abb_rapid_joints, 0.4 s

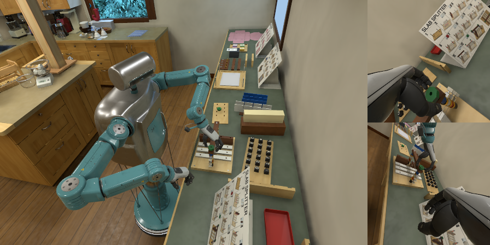R joints 62 95 -59 132 96 -51 -9, 358 -310 1074, 0 0 -100, 71 70 0, 33, tips 15 23 124, 22 70 125, 4 71 125. L joints 104 14 -106 110 56 -70 90, 448 -26 1038, -2 0 -100, -96 29 2, 50, tips 15 -14 124, 22 -79 125, 4 -80 126. Torso joints 369. Base. Camera 582 -832 1893, -25 73 -63, 96 25 -9
T_ROB_R: MoveAbsJ [62.4,94.7,-59.0,132.1,96.2,-50.5,-8.5], vmax, fine, tool0;
T_ROB_R: g_MoveTo 32.8;
T_ROB_R: Set_thumb [14.9,22.8,124.3];
T_ROB_R: Set_index [21.5,70.4,125.1];
T_ROB_R: Set_middle [4.1,70.8,125.1];
T_ROB_L: MoveAbsJ [104.0,14.2,-106.0,110.1,56.2,-69.7,89.7], vmax, fine, tool0;
T_ROB_L: g_MoveTo 50.1;
T_ROB_L: Set_thumb [15.3,-14.4,124.4];
T_ROB_L: Set_index [21.5,-79.4,125.5];
T_ROB_L: Set_middle [3.8,-79.6,125.6];
Set_torso [368.7];
Set_base [0.0,0.0,0.0];

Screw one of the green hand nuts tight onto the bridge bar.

T_ROB_R: MoveAbsJ [62.7,94.7,-58.6,132.1,96.6,-50.9,-8.5], vmax, fine, tool0;
T_ROB_R: g_MoveTo 32.5;
T_ROB_R: Set_thumb [14.7,23.0,123.9];
T_ROB_R: Set_index [21.6,69.6,125.6];
T_ROB_R: Set_middle [3.9,70.7,124.7];
T_ROB_L: MoveAbsJ [100.8,-1.5,-101.9,94.6,66.5,-100.7,127.7], vmax, fine, tool0;
T_ROB_L: g_MoveTo 50.8;
T_ROB_L: Set_thumb [15.4,-14.2,124.4];
T_ROB_L: Set_index [21.5,-79.5,125.5];
T_ROB_L: Set_middle [3.8,-80.0,125.5];
Set_torso [366.1];
